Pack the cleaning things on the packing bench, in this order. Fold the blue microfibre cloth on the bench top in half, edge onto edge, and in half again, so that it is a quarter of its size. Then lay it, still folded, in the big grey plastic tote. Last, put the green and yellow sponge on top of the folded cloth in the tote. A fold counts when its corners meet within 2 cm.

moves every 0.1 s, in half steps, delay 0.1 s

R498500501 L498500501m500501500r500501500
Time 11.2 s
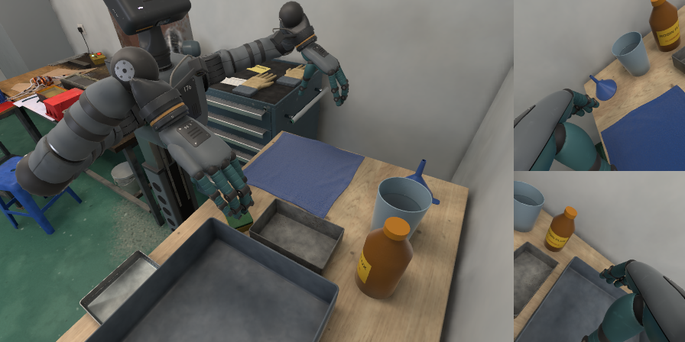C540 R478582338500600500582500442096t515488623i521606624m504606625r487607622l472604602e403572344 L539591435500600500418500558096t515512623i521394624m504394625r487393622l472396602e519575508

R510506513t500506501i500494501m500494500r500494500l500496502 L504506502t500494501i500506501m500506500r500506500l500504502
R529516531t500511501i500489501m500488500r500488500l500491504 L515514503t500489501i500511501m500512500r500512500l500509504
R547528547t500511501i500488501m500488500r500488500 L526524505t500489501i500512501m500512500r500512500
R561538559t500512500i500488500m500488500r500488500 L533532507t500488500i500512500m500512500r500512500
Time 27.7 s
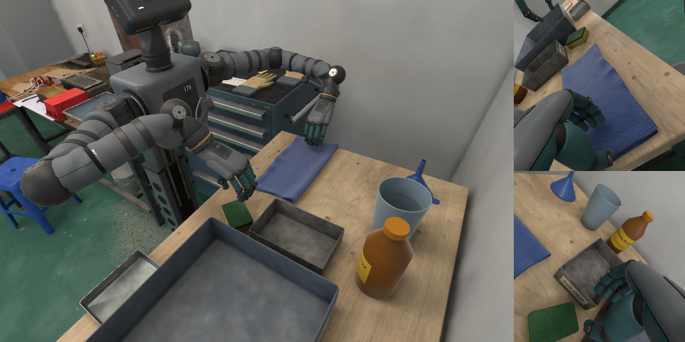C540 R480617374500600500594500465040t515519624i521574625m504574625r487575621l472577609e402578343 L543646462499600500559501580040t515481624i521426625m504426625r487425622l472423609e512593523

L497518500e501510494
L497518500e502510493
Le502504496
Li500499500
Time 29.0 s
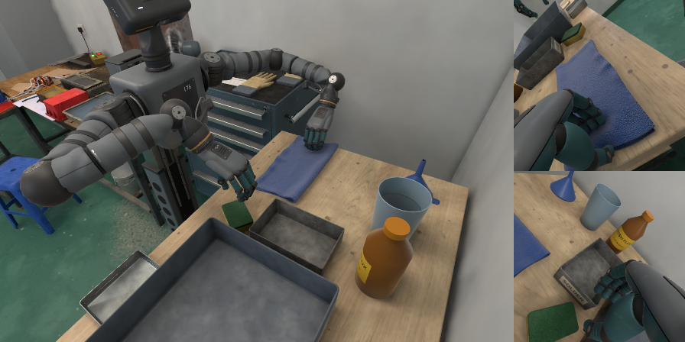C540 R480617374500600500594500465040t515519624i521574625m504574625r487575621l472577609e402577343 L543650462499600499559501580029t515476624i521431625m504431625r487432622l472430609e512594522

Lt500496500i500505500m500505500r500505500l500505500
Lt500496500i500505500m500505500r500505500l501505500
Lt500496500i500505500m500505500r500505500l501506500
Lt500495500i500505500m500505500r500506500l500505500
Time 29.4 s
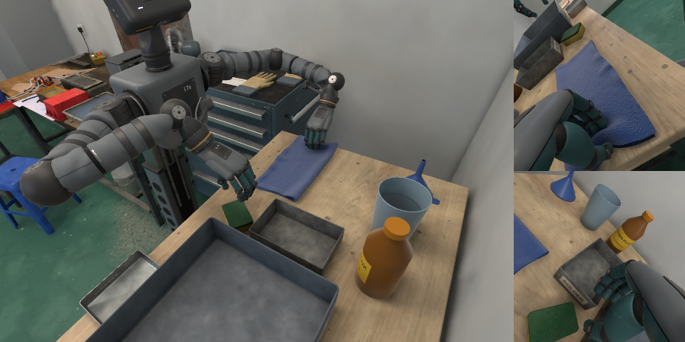C540 R480617374500600500594500465040t515519624i521574625m504574625r487575621l472577609e402577343 L543650462500600500560500580018t515471624i521438626m504437625r487439622l473438609e512594523

Lt500495500i500505500m500505500r500506500l500505500
Lt500495500i500506500m500505500r500506500l500505500
Lt500495500i500506500m500505500r500506500l500505500
Lt500494500i500506500m500505500r500506500l500505500
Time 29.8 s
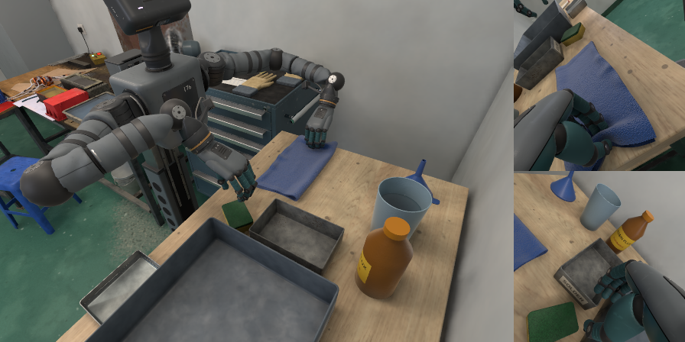C540 R480617374500600500594500465040t515519624i521574625m504574625r487575621l472577609e402577343 L542650462500600500560500580011t515467625i521442626m504442626r487445622l472443609e512594523

Lt500493499i500507499m500506499r500506500l500505500
Lt500492499i500508499m500506500r500506499l500506500
Lt500496498i500509498m500506499l500505500
Lt500496499i500503499m500506500
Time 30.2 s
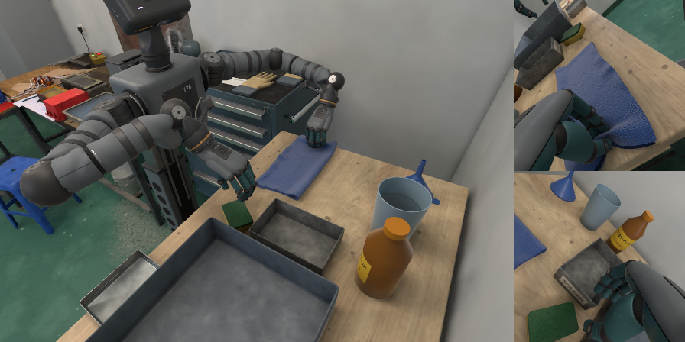C540 R480617374500600500594500465040t515519624i521574625m504574625r487575621l472577609e402577343 L542650462500600500560500580007t515469626i521447626m504446626r487452622l472450609e512594523

Lt500489497i500506498m500503498
Lt501481495i499509497m500503498
Lt501475492i499512495m500505496
Lt501475492i498513495
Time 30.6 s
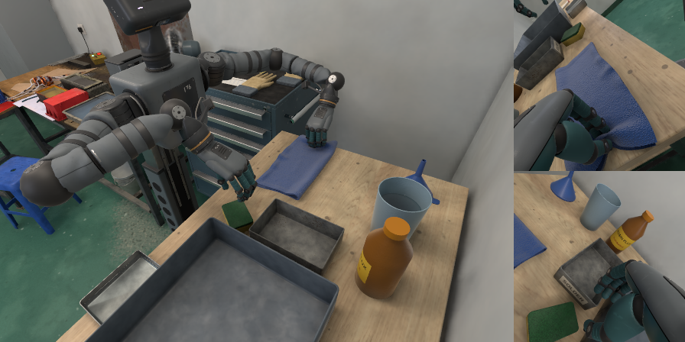C540 R480617374500600500594500465040t515519624i521574625m504574625r487575621l472577609e402577343 L543650462500600500560500580005t515467626i521447626m504447626r487453621l472451609e512594523

L498498501
L495478496i499513495
L491458492t502477492
L490448490
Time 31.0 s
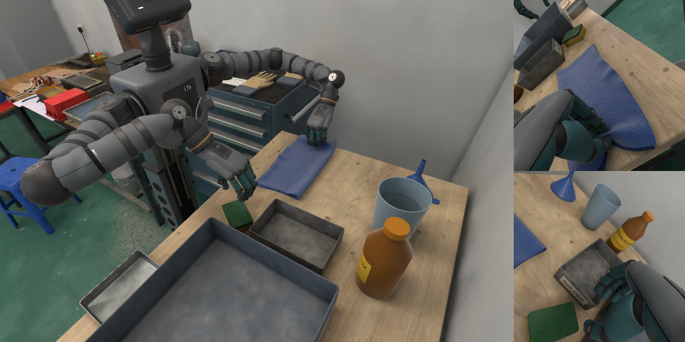C540 R480617374500600500594500465040t515519624i521574625m504574625r487575621l472577609e402577343 L542644461500600500560500580004t516465626i522446627m503446625r487453621l472451609e512593523

L490452490
L492470493
hold
hold
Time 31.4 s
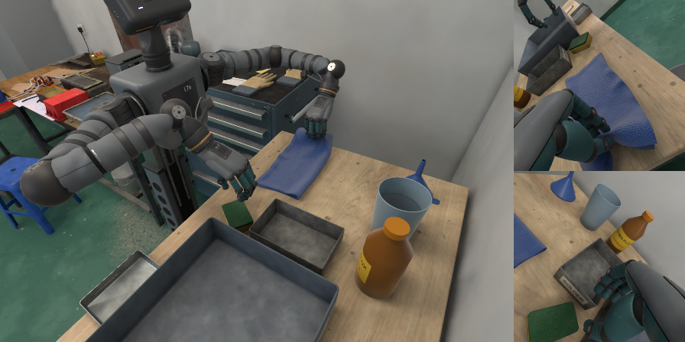C540 R480616374500600500594500465040t515519624i521574625m504574625r487575621l472577609e402577343 L541638460500600500559500580004t516465626i522446627m503446625r487453621l472451609e512591523

hold
hold
hold
L486482485
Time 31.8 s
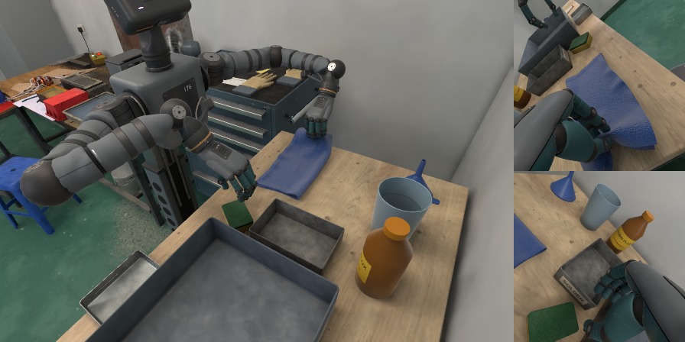C540 R480616374500600500594500465040t515519624i521574625m504574625r487575621l472577609e402577343 L541639460500600500559500580004t516465626i522446627m503446625r487453621l472451609e512591523

L473464468
R497500500 L462456451
L456460440
L450468432
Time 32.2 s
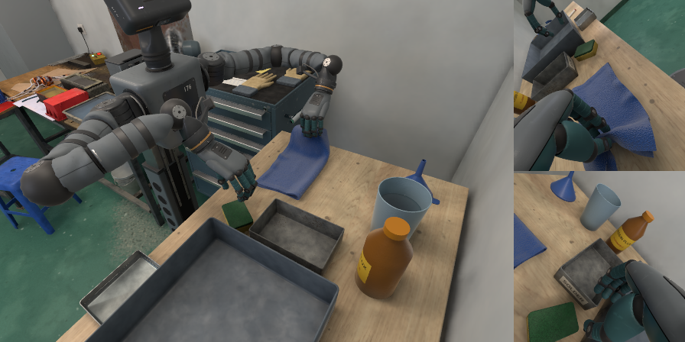C540 R480617374500600500594500465040t515519624i521574625m504574625r487575621l472577609e402577343 L533630448500600500559500580004t516465626i522446627m503446625r487453621l472451609e514590520

L448480429e517498469
L448498429e519498462
L447512432
L451520437
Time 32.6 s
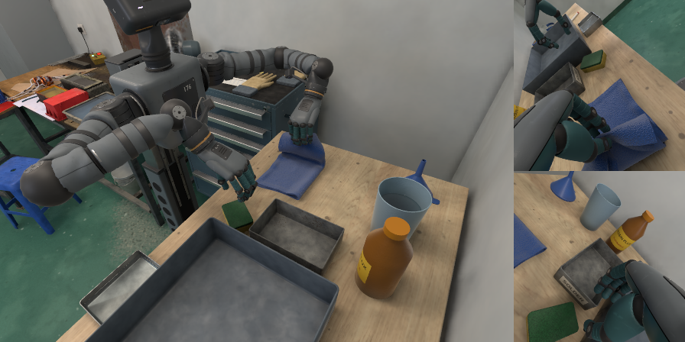C540 R480617374500600500594500465040t515519624i521574625m504574625r487575621l472577609e402577343 L521630432500600500560500580004t516465626i522446627m503446625r487453621l472451609e518590512

L456528443
L462532451
L467532457
L474528467
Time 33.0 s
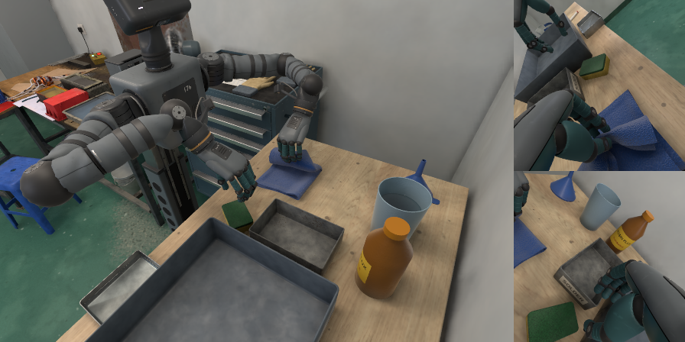C540 R480617374500600500594500465040t515519624i521574625m504574625r487575621l472577609e402577343 L514636422500600501559500580004t516465626i522446627m503446625r487453621l472451609e521594504

L480524475
L482522481
L485520484
L490512490
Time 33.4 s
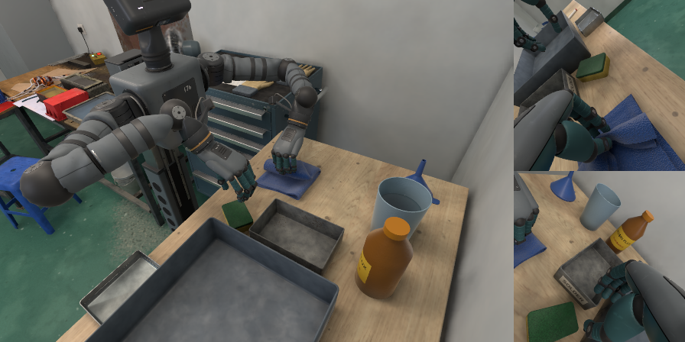C540 R480617374500600500594500465040t515519624i521574625m504574625r487575621l472577609e402577343 L511641417500600500559500580004t516465626i522446627m503446625r487453621l472451609e521596500

hold
hold
hold
hold
L494504495
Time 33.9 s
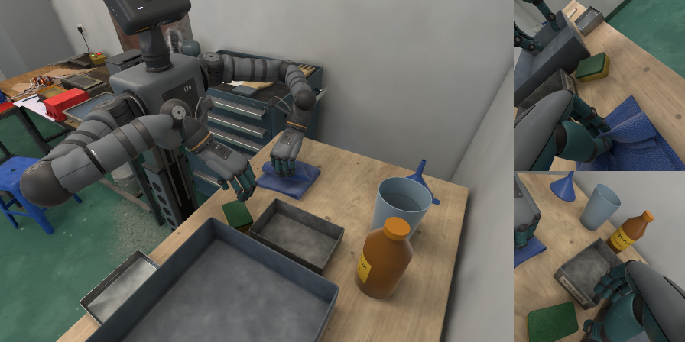C540 R480617374500600500594500465040t515519624i521574625m504574625r487575621l472577609e402577343 L510642417500600500559500580004t516465626i522446627m503446625r487453621l472451609e521597499

L490508490t501478492i498513495
L491506492t500486495i498506497m501500499r500494501l499494501
L495502496t499501498i499492499m501489500r500487501l498485501
L495502496t499512499i499484499m501487499r499480501l500479500
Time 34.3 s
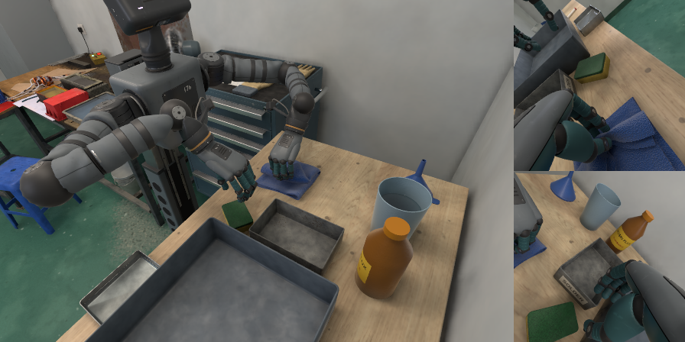C540 R480617374500600500594500465040t515519624i521574625m504574625r487575621l472577609e402577343 L509643415500600500559500580007t515465625i521444626m504443626r487448622l471445610e522598498

L495502496t499515499i499483499m500487499r500480500
L495502496t500514500i500486499m500489500r501487499
L495504496t500506500i500495500m500494501r501493499l501494499
L494506495t500501500
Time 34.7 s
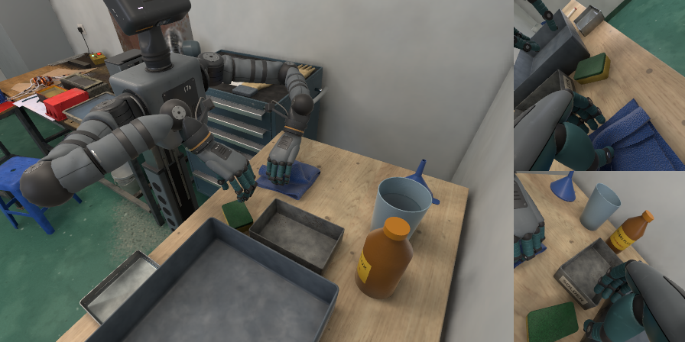C540 R480617374500600500594500465040t515519624i521574625m504574625r487575621l472577609e402577343 L508644413500600500559500580038t515480624i521427625m504428625r488428621l472427609e522598497

L491504492
L484504482t500499500e503500478
L476500473l500499500e504498469
L478480472e505490471
